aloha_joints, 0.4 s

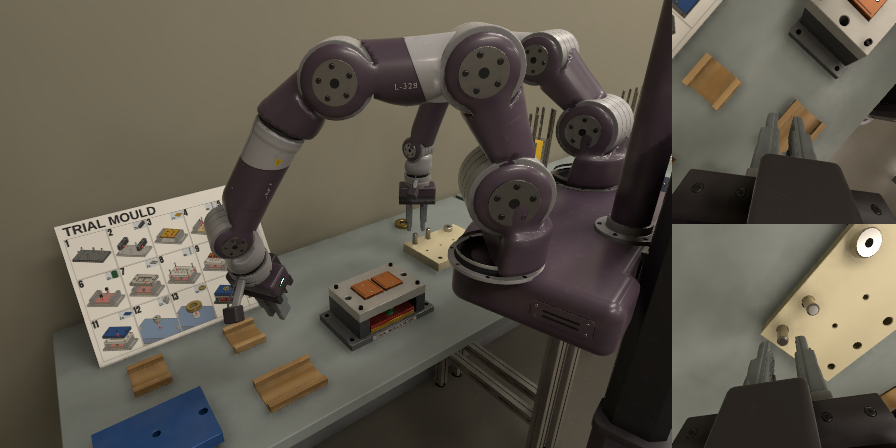R joints 3 43 30 86 0 21 50, 458 -212 84, -1 0 -100, -80 -60 1, 26. L joints 37 18 62 69 33 45 -136, 393 334 149, 12 -39 -91, -96 -30 0, 14. Torso joints 857. Base. Camera -158 729 644, 63 -64 -44, -73 -68 -5
[0.654, 0.311, 1.082, 1.196, 0.572, 0.793, -2.379, 0.15, 0.059, 0.750, 0.527, 1.504, -0.002, 0.365, 0.872, 0.27, 0.857, 0.000, 0.000, 0.000]

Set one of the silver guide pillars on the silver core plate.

[0.653, 0.312, 1.081, 1.196, 0.572, 0.793, -2.378, 0.15, 0.057, 0.763, 0.529, 1.494, -0.009, 0.357, 0.882, 0.27, 0.857, 0.000, 0.000, 0.000]
